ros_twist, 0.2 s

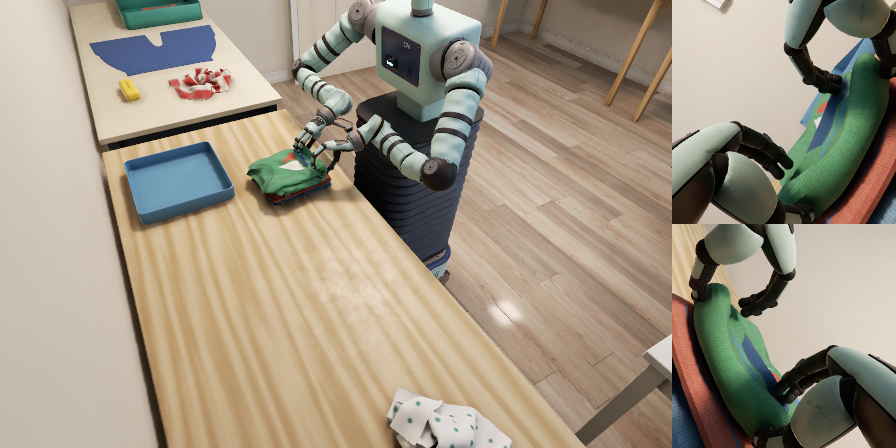R 421 -50 76, 57 -2 -82, 76 40 52, 36, tips 13 15 105, 17 63 106, 4 64 105. L 421 68 77, 57 3 -82, -80 27 -54, 36, tips 13 -15 104, 18 -64 105, 3 -64 105. Base. Camera 946 981 851, -39 -61 -69, -85 53 1

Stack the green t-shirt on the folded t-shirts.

right_twist: {linear: {x: -0.008, y: 0.001, z: 0.016}, angular: {x: 0.00, y: 0.00, z: 0.00}}
right_gripper: {position: 0.035}
right_thumb: {thumb_x: 0.000, thumb_y: 0.000, thumb_z: 0.000}
right_index: {index_x: 0.000, index_y: 0.000, index_z: 0.000}
right_middle: {middle_x: 0.000, middle_y: 0.000, middle_z: 0.000}
left_twist: {linear: {x: -0.010, y: -0.003, z: 0.011}, angular: {x: 0.00, y: 0.00, z: 0.00}}
left_gripper: {position: 0.036}
left_thumb: {thumb_x: 0.000, thumb_y: 0.000, thumb_z: 0.000}
left_index: {index_x: 0.000, index_y: 0.000, index_z: 0.000}
left_middle: {middle_x: 0.000, middle_y: 0.000, middle_z: 0.000}
cmd_vel: {linear: {x: 0.000, y: 0.000}, angular: {z: 0.00}}
